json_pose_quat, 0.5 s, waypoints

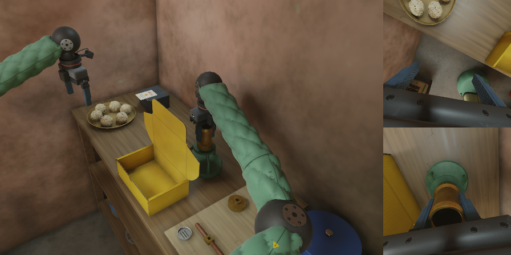R 885 198 144, 0 0 -100, 96 -27 0, 48. L 641 602 248, 0 0 -100, 0 -100 0, 110. Base. Camera 208 -313 804, 61 52 -59, 66 -75 3
{"right": {"position": [0.885, 0.198, 0.144], "rotation": [0.000, -0.798, -0.602, 0.000], "gripper": 0.048}, "left": {"position": [0.641, 0.602, 0.248], "rotation": [0.001, 1.000, 0.000, -0.001], "gripper": 0.110}, "base": [0.000, 0.000, 0.000]}

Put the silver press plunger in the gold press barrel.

{"right": {"position": [0.885, 0.197, 0.148], "rotation": [0.000, -0.801, -0.599, 0.001], "gripper": 0.062}}
